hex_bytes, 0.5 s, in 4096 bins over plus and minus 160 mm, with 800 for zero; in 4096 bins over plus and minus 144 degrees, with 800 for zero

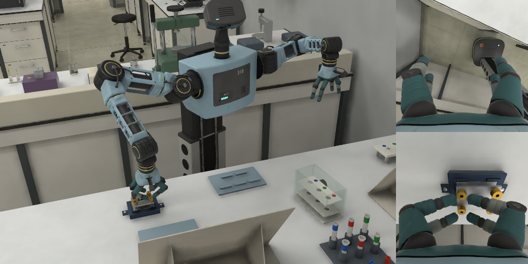R -212 936 1240, -4 99 13, -96 0 -29, 15, tips 19 -15 109, 19 16 110, -19 15 109, -19 -14 109. L 535 777 1733, 0 100 0, -81 0 -59, 112, tips 19 66 131, 19 -66 131, -19 -66 131, -19 66 131. Base. Camera 988, -2 48 88, 100 4 0

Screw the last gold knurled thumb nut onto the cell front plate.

87F8E67E478C8004BEF718008418018007B57F38007BF8018008427FE800800800800800800000800800800800800800800800800800800800800800800
